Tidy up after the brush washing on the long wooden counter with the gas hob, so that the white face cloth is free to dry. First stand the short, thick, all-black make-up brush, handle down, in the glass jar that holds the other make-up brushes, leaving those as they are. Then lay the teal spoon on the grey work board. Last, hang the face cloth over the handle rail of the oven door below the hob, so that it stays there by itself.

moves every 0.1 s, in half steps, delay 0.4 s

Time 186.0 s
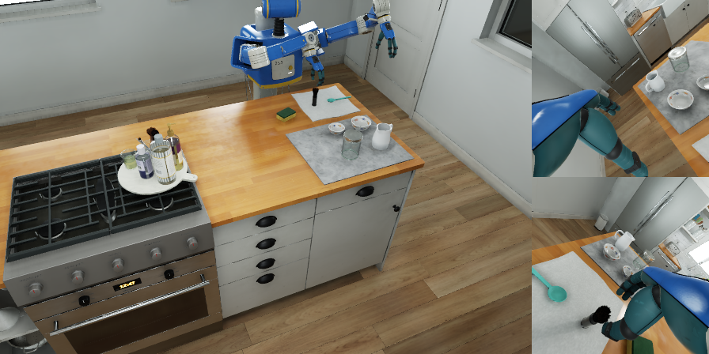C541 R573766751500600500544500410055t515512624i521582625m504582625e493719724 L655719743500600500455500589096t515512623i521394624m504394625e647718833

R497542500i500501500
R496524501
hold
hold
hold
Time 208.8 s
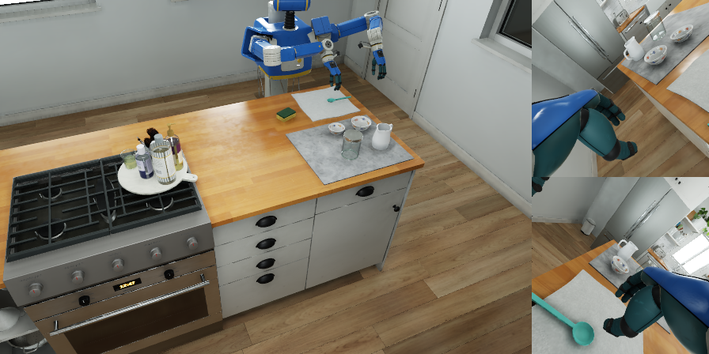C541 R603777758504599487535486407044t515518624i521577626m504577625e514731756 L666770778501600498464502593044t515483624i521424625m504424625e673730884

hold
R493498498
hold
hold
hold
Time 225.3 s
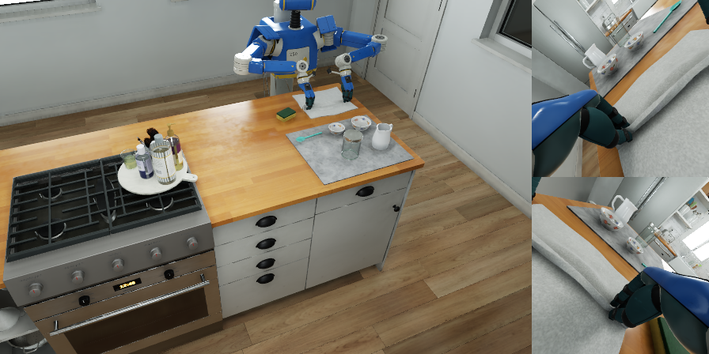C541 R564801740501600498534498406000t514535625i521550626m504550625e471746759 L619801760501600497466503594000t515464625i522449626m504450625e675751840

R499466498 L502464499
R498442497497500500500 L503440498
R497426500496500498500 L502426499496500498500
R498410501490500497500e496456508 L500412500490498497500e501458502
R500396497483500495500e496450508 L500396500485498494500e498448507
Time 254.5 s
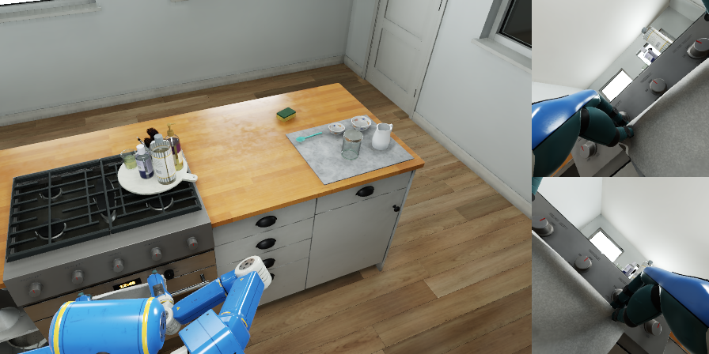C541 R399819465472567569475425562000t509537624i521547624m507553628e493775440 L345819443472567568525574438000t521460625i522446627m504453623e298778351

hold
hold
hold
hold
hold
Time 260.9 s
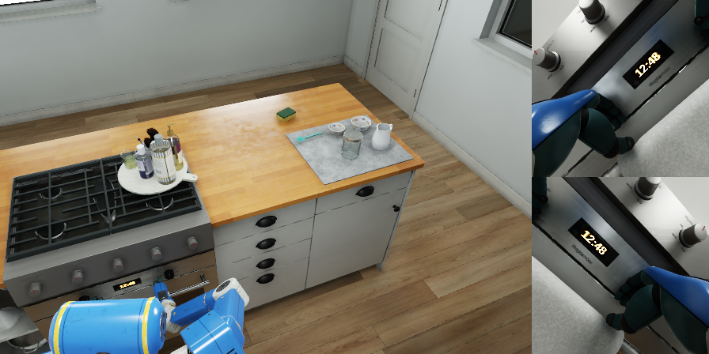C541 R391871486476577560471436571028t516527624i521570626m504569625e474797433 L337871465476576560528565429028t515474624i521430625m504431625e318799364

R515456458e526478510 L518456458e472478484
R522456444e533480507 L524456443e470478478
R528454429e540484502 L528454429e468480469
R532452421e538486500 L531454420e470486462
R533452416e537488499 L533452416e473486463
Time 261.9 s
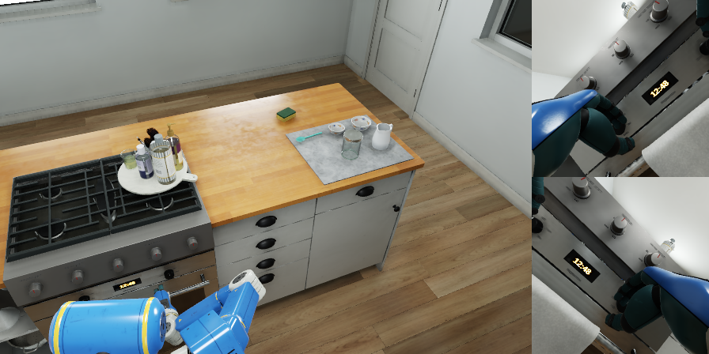C541 R400852464476577559471436571028t516525625i521568625m504568625e488789436 L346852442476576560529564429029t515475624i521432625m504431625e306792353

hold
hold
hold
hold
hold
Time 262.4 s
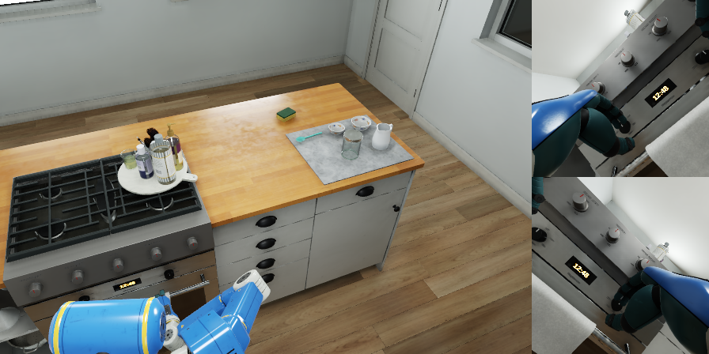C541 R403848457476577559472436572028t516525625i521568625m504568625e492788435 L349848435476576560529564429029t515475624i521432625m504431625e303790349

hold
hold
hold
hold
hold
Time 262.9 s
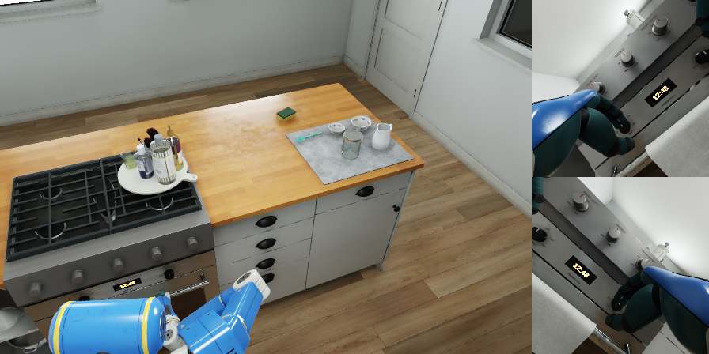C541 R403848457476577559472436572028t516525625i521568625m504568625e492788435 L349848435476576560529564429029t515475624i521432625m504431625e303790349

hold
hold
hold
hold
hold
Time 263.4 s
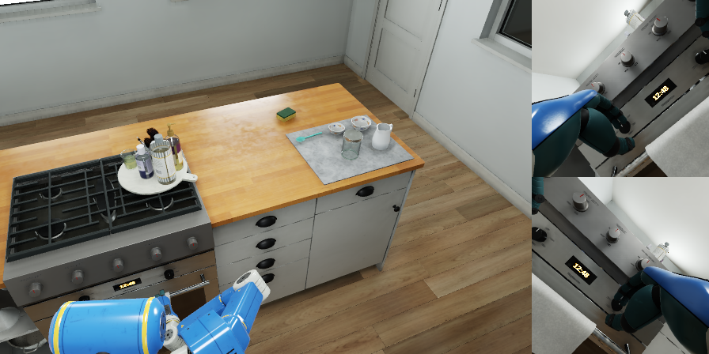C541 R403848457476577559472436572028t516525625i521568625m504568625e492788435 L349848435476576560529564429029t515475624i521432625m504431625e303790349

hold
hold
hold
hold
hold
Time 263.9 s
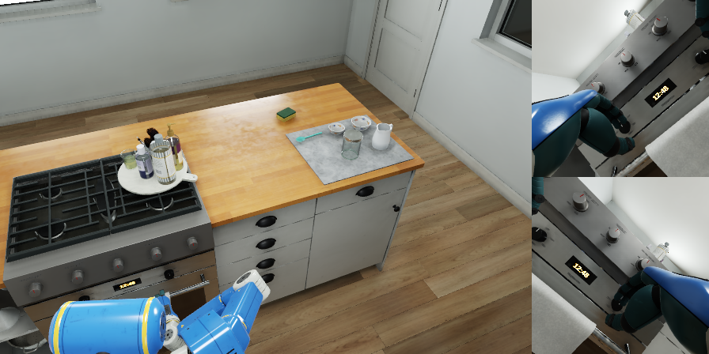C541 R403848457476577559472436572028t516525625i521568625m504568625e492788435 L349848435476576560529564429029t515475624i521432625m504431625e303790349

done
